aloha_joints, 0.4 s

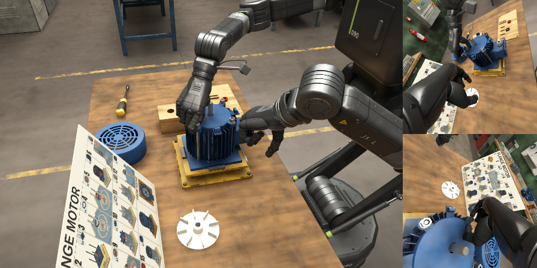R joints 82 0 -80 53 74 -54 -7, 608 106 179, 9 -7 -99, 54 84 -1, 11, tips 17 29 107, 17 65 108, 7 44 74, -10 41 66, -21 39 59. L joints 50 50 -25 96 82 -88 -27, 495 283 243, 0 0 -100, -57 82 0, 22, tips 15 -21 124, 15 -72 125, 6 -44 74, -10 -40 66, -21 -39 59. Torso joints 305. Base. Camera 720 756 702, -15 -76 -64, -98 20 -1
[0.879, 0.868, -0.438, 1.674, 1.432, -1.528, -0.466, 0.23, 0.015, -0.021, 0.124, 0.015, -0.072, 0.125, 0.006, -0.044, 0.074, -0.010, -0.040, 0.066, -0.021, -0.039, 0.059, 1.432, 0.008, -1.404, 0.934, 1.294, -0.950, -0.121, 0.11, 0.017, 0.029, 0.107, 0.017, 0.065, 0.108, 0.007, 0.044, 0.074, -0.010, 0.041, 0.066, -0.021, 0.039, 0.059, 0.305, 0.000, 0.000, 0.000]

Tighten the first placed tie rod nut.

[0.879, 0.868, -0.438, 1.674, 1.432, -1.528, -0.466, 0.23, 0.015, -0.021, 0.124, 0.015, -0.073, 0.125, 0.006, -0.044, 0.075, -0.010, -0.040, 0.066, -0.021, -0.039, 0.059, 1.433, 0.011, -1.402, 0.938, 1.289, -0.945, -0.114, 0.11, 0.017, 0.028, 0.106, 0.017, 0.065, 0.108, 0.007, 0.044, 0.074, -0.010, 0.041, 0.066, -0.021, 0.039, 0.059, 0.305, 0.000, 0.000, 0.000]
